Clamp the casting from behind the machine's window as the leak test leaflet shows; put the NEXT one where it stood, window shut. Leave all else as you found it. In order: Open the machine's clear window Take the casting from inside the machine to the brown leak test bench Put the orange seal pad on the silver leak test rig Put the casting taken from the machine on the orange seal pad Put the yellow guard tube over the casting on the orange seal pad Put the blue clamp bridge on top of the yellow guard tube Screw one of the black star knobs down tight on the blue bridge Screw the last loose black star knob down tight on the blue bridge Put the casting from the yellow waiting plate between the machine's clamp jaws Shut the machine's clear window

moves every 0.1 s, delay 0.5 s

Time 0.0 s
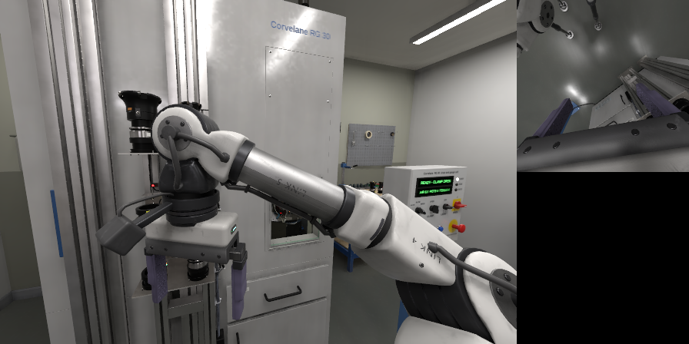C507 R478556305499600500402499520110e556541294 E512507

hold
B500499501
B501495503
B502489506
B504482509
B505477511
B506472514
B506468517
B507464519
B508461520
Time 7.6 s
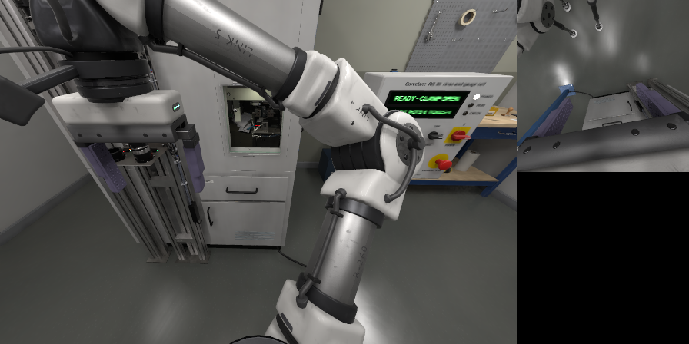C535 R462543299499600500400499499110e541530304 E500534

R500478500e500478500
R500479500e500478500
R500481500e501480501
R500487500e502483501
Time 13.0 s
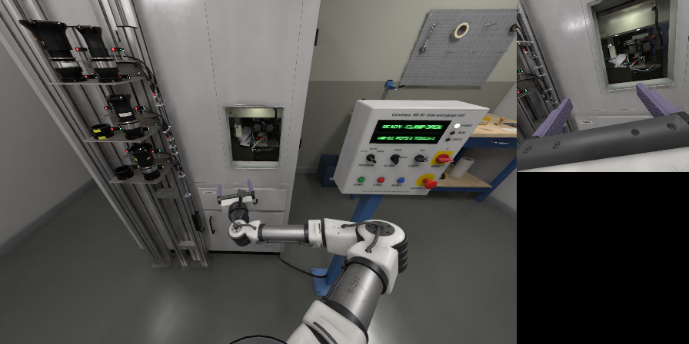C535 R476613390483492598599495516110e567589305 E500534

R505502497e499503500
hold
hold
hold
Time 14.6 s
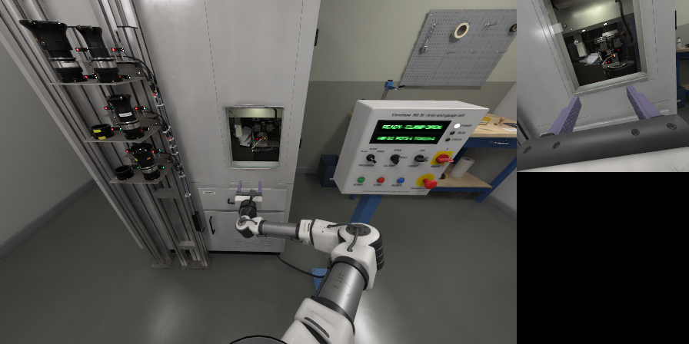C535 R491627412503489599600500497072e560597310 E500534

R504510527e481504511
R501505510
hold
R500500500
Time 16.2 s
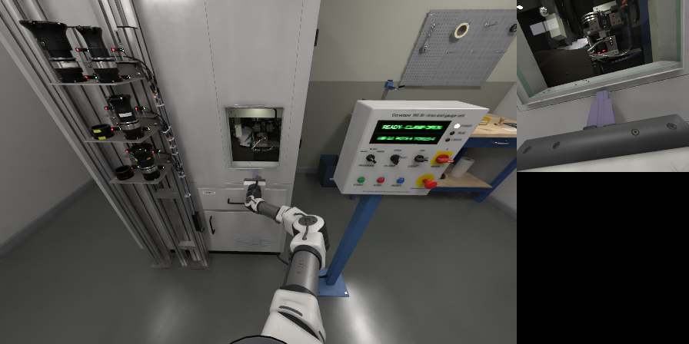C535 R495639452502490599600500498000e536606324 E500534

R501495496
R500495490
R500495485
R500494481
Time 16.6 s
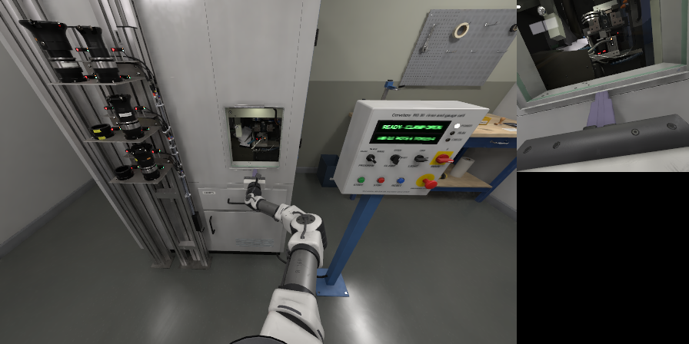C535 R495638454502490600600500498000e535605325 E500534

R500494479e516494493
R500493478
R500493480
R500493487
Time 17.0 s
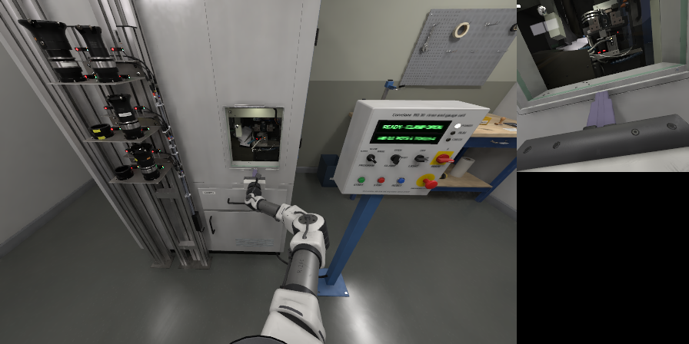C535 R495638452502491600600500498000e537604324 E500534

hold
hold
hold
R500502500503500500500
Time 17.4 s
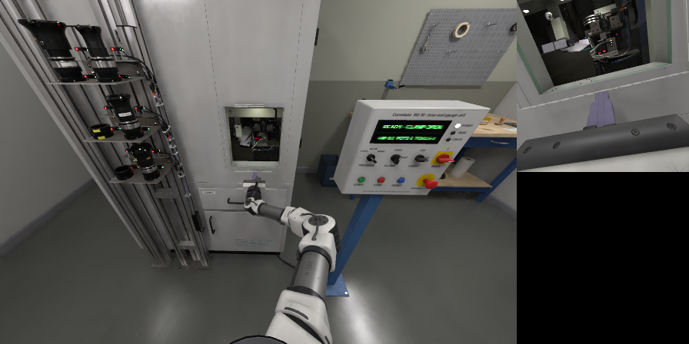C535 R495638444502492600600500498000e543602321 E500534

R500508501505500500500
R500509507507500500500
R500507514509500500500
R500499521512500500500
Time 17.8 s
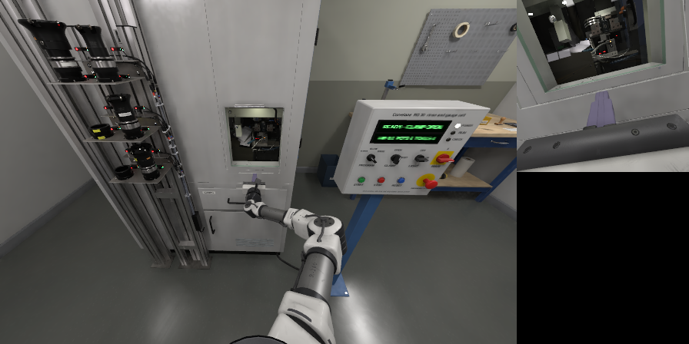C535 R495638441502492600600500498000e546602320 E500534

R500493519512500500500
R500490503510500500500
R500489484507500500500
R500490470506500500500
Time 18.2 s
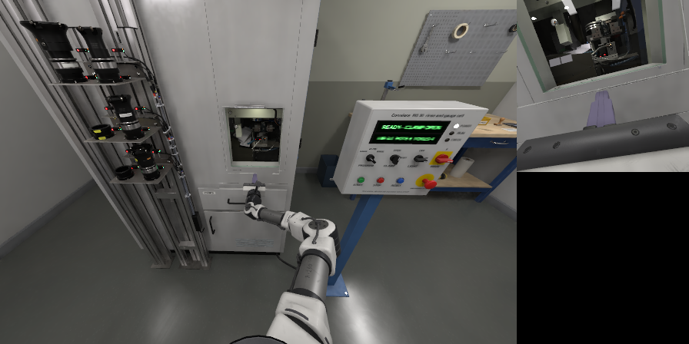C535 R495639443502484599600500498000e543606321 E500534

R499488463507500499500e524497489
R499485460508500499500e523497489
R499484459508500500500e522496489
R499482460508500500500
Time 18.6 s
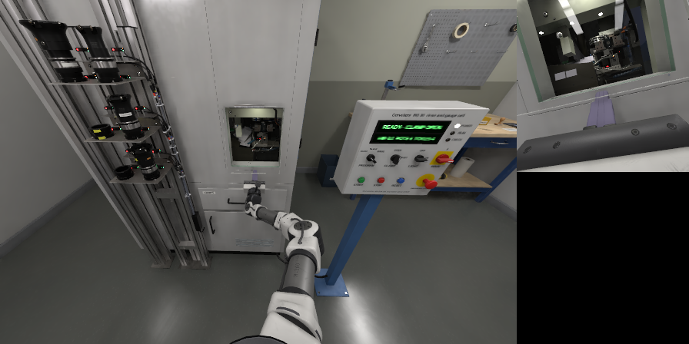C535 R495636447502469595600500498000e534611323 E500534

R499481459508500500500
R498478457508500500500
R498476454507500500500
R498472452
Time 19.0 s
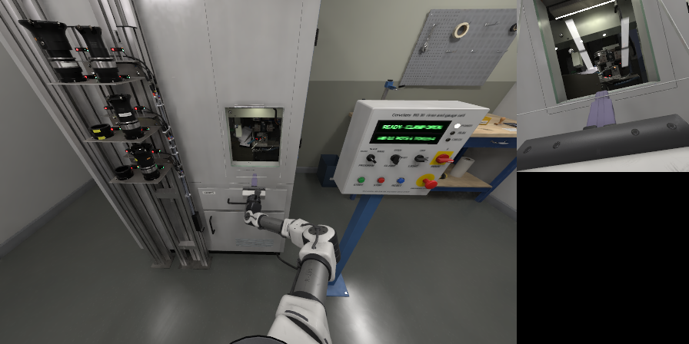C535 R495632432502461592600500498000e543610319 E500534

R498468452e526482483
R498463454
R498460457500500499500
R498456460
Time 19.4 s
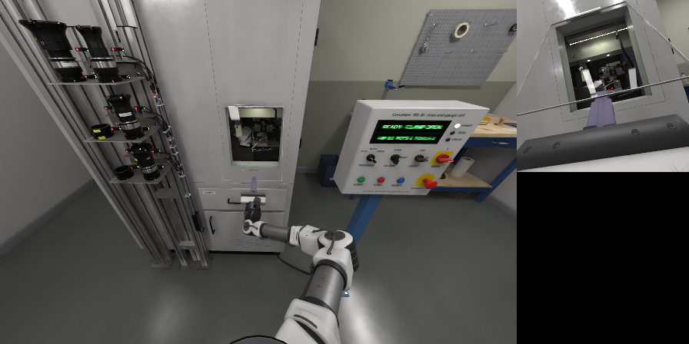C535 R495624415502451587600500498000e552609313 E500534

R498454463499500500500
R498451466498499500500e517472484
R498449470497499500500e515468485
R499448474494500500500e514463485
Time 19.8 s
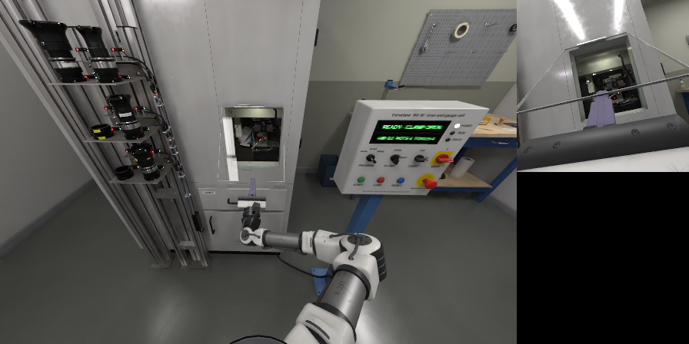C535 R494611396503450587600500497000e563603306 E500534

R499447477492500500500e512462483
R499445480491499500500e510459481
R499445483490499500500
R499446487490500500500
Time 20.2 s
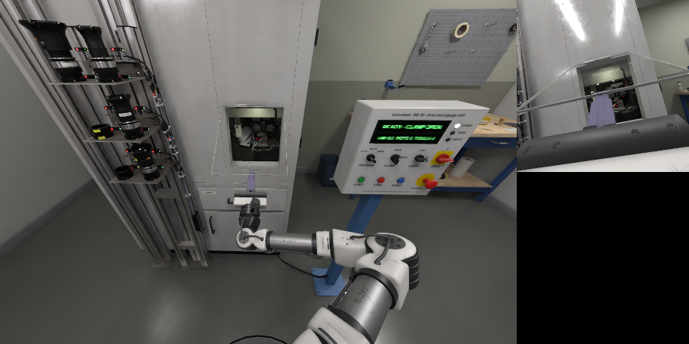C535 R494592382502453588600500497000e571592299 E500534

R499449491491500501500
R499454494492500501500
R500464497493499500500
R503493504490499500500
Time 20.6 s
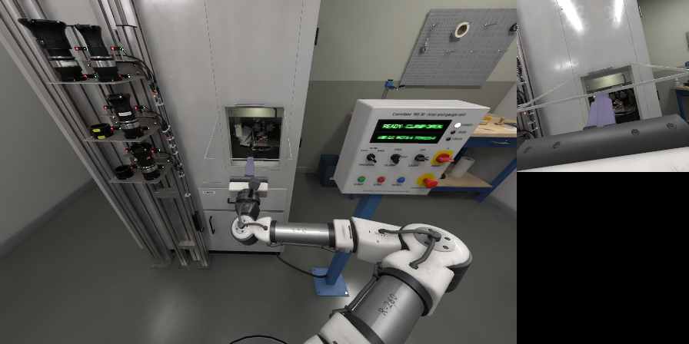C535 R494571373502465594600500497000e576577292 E500534

R506523511487500501540
R510543517486501501540
R512549518487500501540
R515549515489500501540
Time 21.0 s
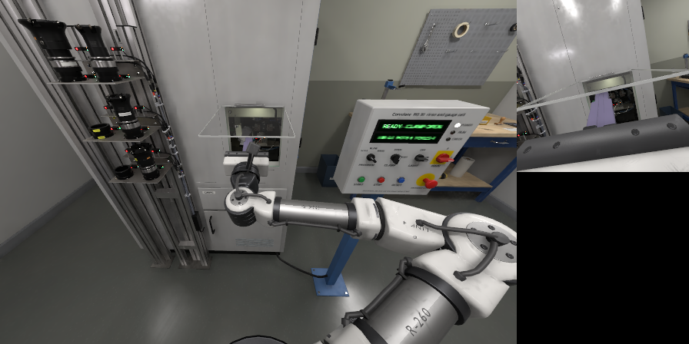C535 R493552370503479598600500497000e578561285 E500534

R516547512492500501500
R515546512494500500500
R514544512494500500500
R509528508e503509498
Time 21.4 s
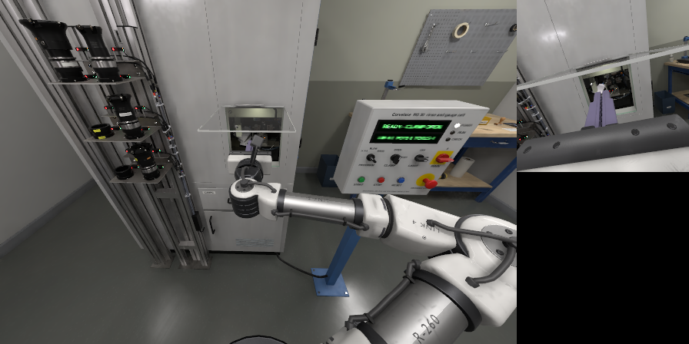C535 R496562375503497600600500497009e578559283 E500534

R504511502
hold
R500500500
hold
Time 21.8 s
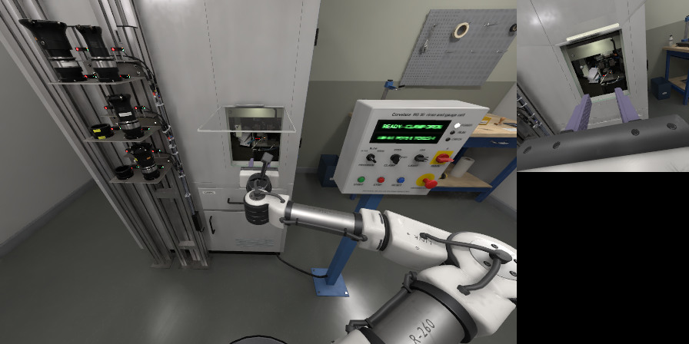C535 R502581380502508600600500498042e581568281 E500534

hold
R500499500
hold
hold
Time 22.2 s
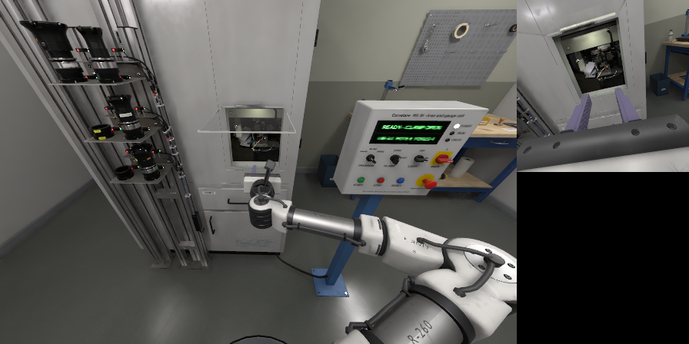C535 R504587381502510599600500498042e582571281 E500534

hold
B504499500
B515499499
B530498497
R500502503 B545498496
B556497495
B561497494
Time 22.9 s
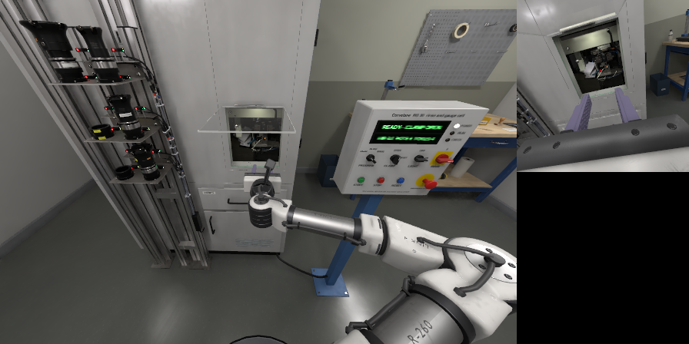C535 R504587381502510599600500498042e582571281 E500534

B560497494
B553497495
B542498496
B528498497
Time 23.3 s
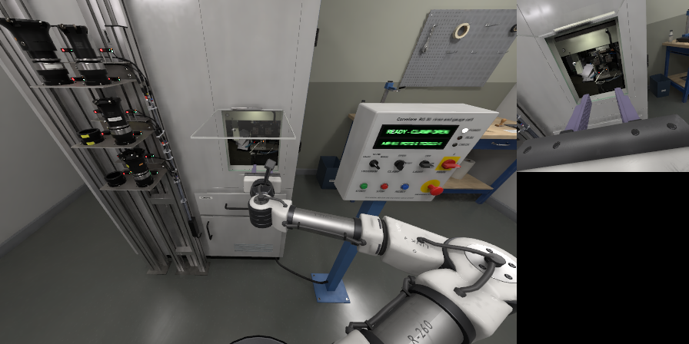C535 R504586381503510599600500497042e582571278 E500534

B512499499
hold
hold
hold
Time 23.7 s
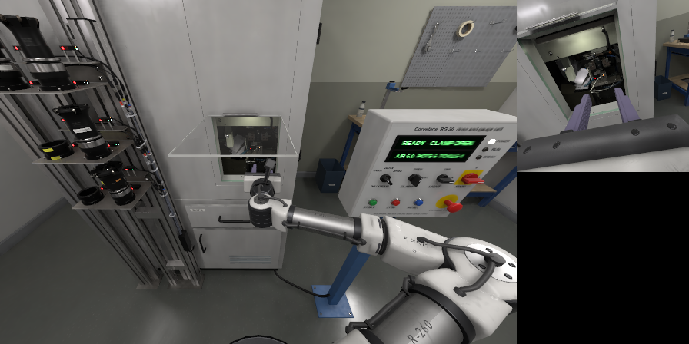C535 R504587381502510599600500498042e582571278 E500535

hold
hold
hold
hold
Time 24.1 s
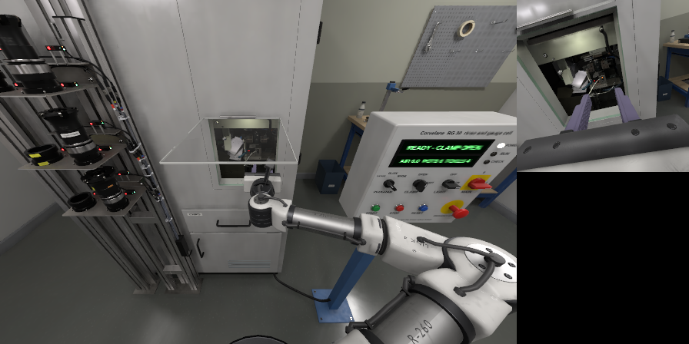C535 R504586381502510599600500498042e582571281 E500535

hold
R495500521502499497500
R490500541505499493500
R487501552506498492500
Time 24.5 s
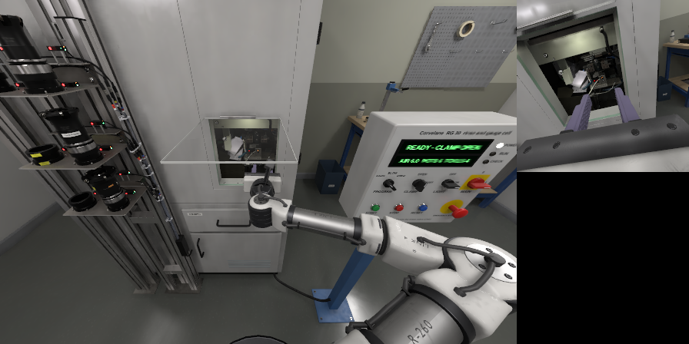C535 R504587381502510599600500497042e582571281 E500535

R488501552506498492500
R492500552504499494500
R495500552503499496500
R497500553
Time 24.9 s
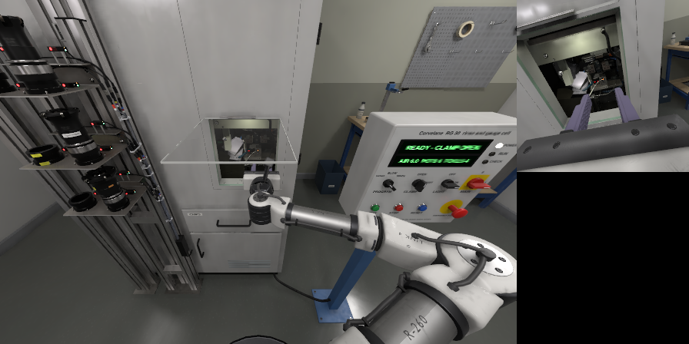C535 R503586387502508600600497498042e581571283 E500534

R499500553
R500500553
R500501549
R500501532
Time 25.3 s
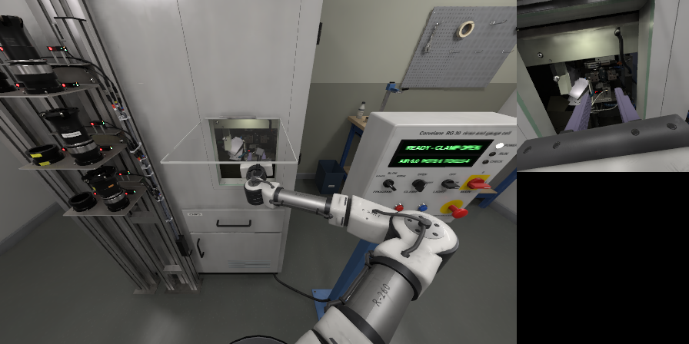C535 R499587408501501600599487499042e573573297 E500534

hold
hold
hold
hold
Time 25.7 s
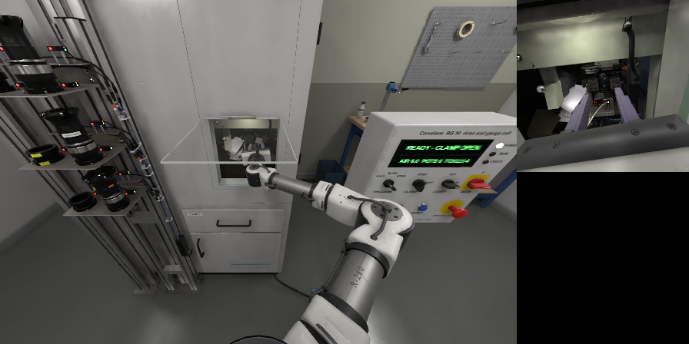C535 R498587430500500600599486500042e564575308 E500534

hold
hold
hold
R500501500
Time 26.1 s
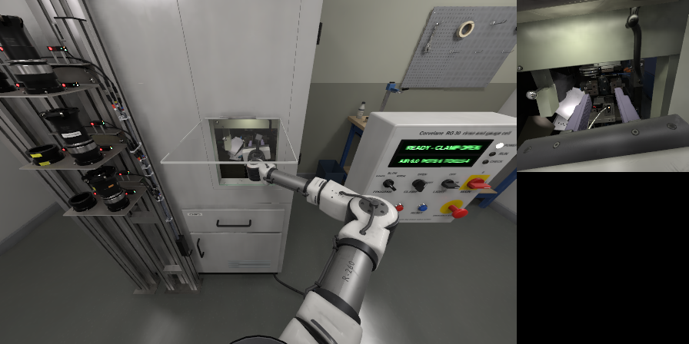C535 R498587435500500600599486500042e560576312 E500534

hold
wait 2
R499499515
R498499529
R497499537
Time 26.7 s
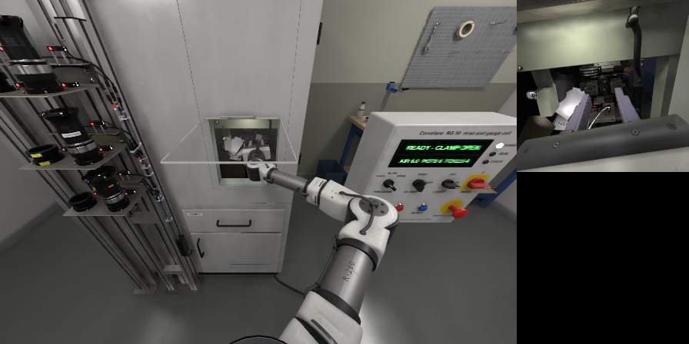C535 R498587435500500600599486500042e560576312 E500534

R498500537
R499499535
R499499532
R499500530
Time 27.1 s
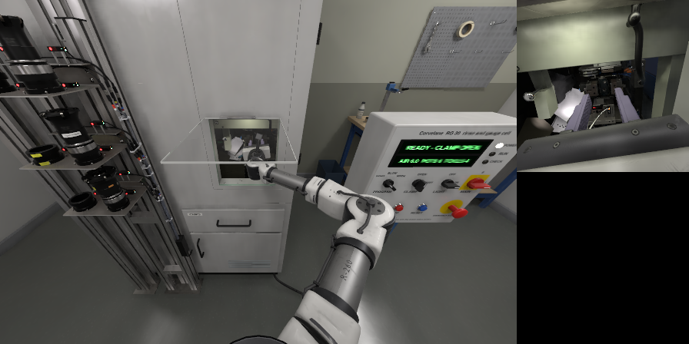C535 R498587439500500600599486500042e559576313 E500534

R500500529
R500501524
R500501519
R500502516
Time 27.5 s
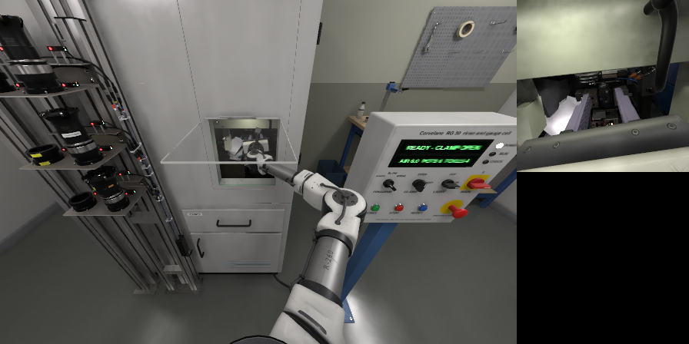C535 R497586453500500600599486500042e549578320 E500534

R500503514
R500504510
R500505506
R501503503
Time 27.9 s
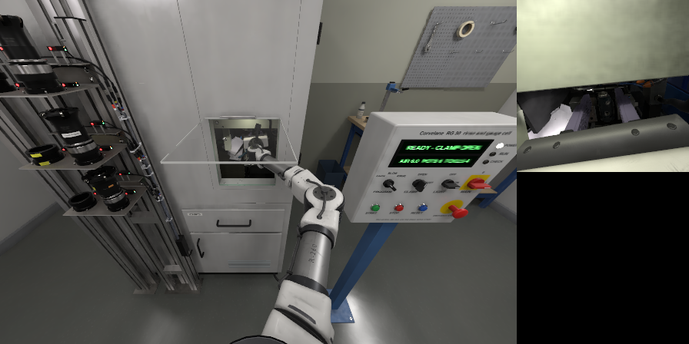C535 R497587464500500600599486500042e540579325 E500534

hold
hold
R500500500500500500460
R500500500500500500460
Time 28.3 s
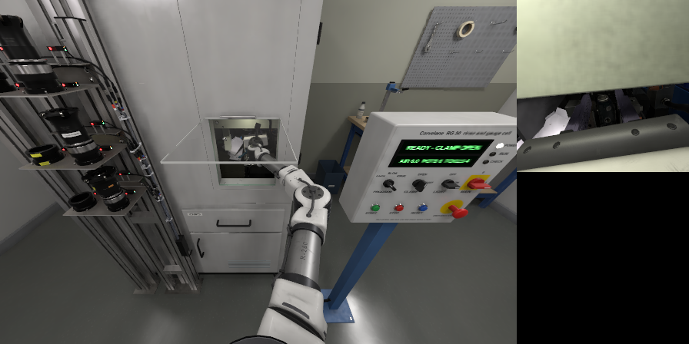C535 R497588469500500600599486500042e534581328 E500534

R500500500500500500460
hold
R500500500500500500468
hold
hold
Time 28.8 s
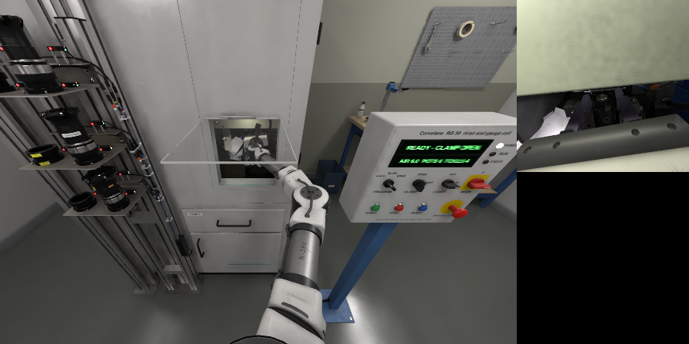C535 R497588470500500600599486500042e533582329 E500534

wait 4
R500496495
R500493488
R500492477
R501494468e530489485
R500496457e536488480
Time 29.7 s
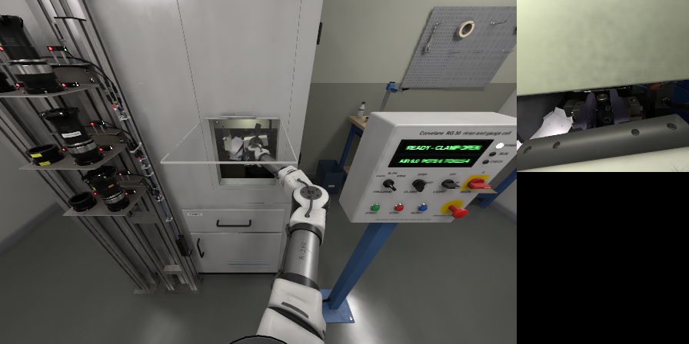C535 R497588470500500600599486500025e533582329 E500534

R500498449
R500499444
R500500444
R500504444
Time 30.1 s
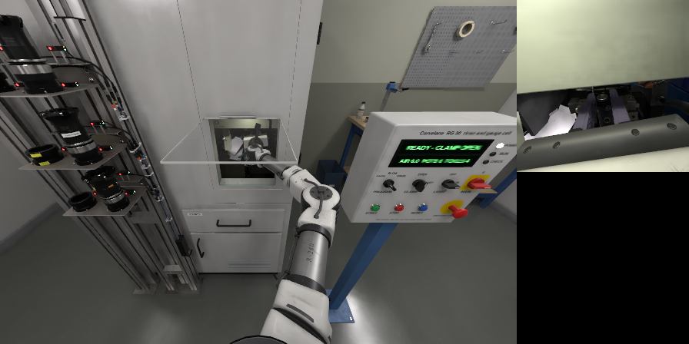C535 R497587463500500600599486500025e538580326 E500534

R500509444
R501515445
R502519446e522507476
R502522447e521510476
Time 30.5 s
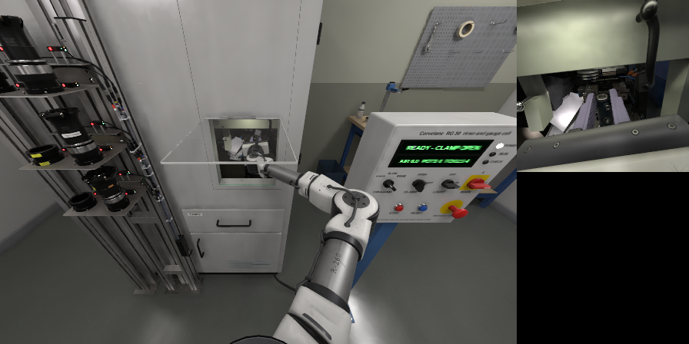C535 R497586442500500600599486500025e554576317 E500534

R502523448
R502523448
R502525448
R502524448500501500500
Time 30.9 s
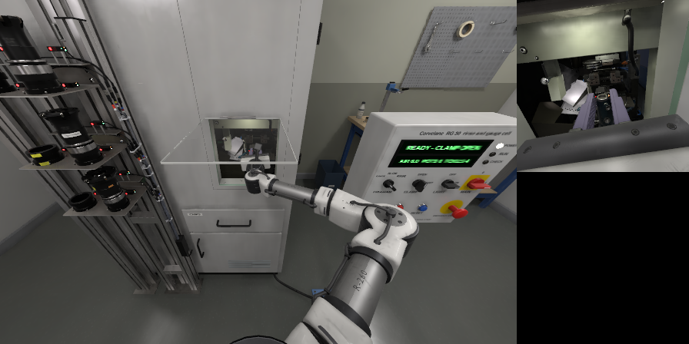C535 R497591419500500600599486500025e566577306 E500534

R502522451
R501513469
R500505488
hold
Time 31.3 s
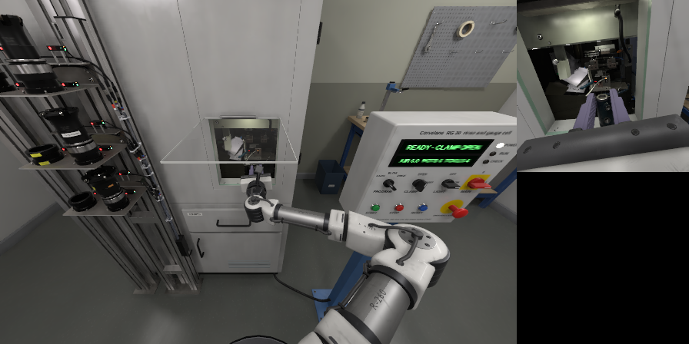C535 R498600398500500600599486500025e574581296 E500534

hold
B499500501
R500499500 B496504507
B489511520
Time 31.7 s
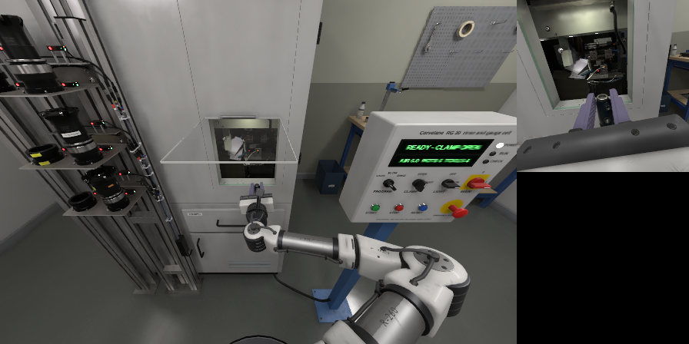C535 R499608382501500600599486499025e579588288 E500534

B480519535
B471525550
B465530560
B460534568
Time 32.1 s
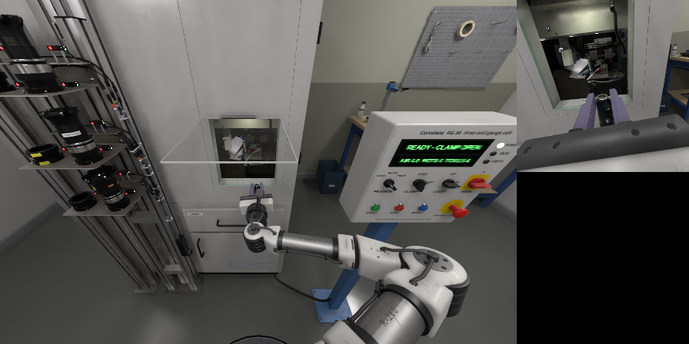C535 R499608382501500600599487499025e579588288 E500534

B457536573
B456537575
B458536572
B462533566
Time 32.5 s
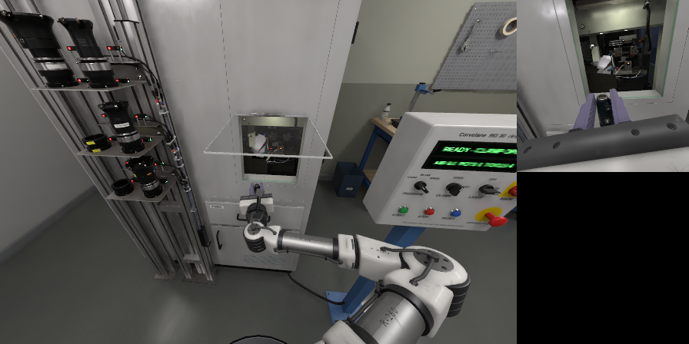C535 R499608382501500600599487499025e583588287 E500535

B467529558
B473523548
B481517534
B490509519
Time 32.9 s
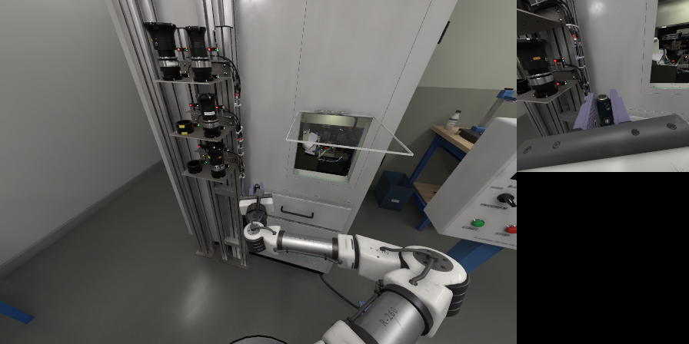C535 R499608382501500600599486499025e584588288 E500535

hold
B501501504
B502503508
B501505514
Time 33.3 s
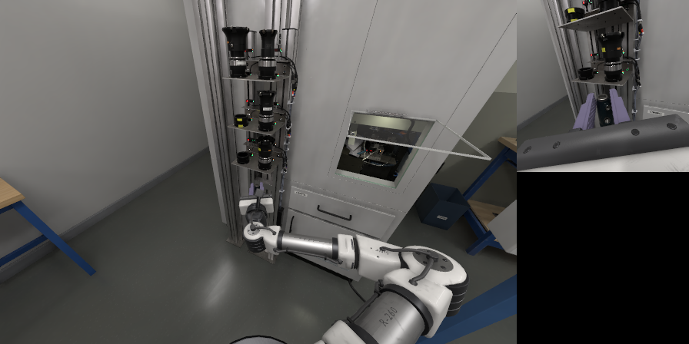C535 R499608382501500600599486499025e582588288 E500534

B501507519
B502508524
B503510529
B504511534
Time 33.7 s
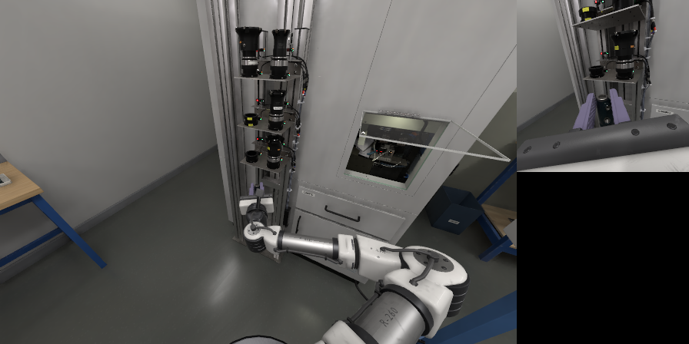C535 R499608382501500600599487499025e579588287 E500534

B504513538
B504514542
B504515547
B505516551
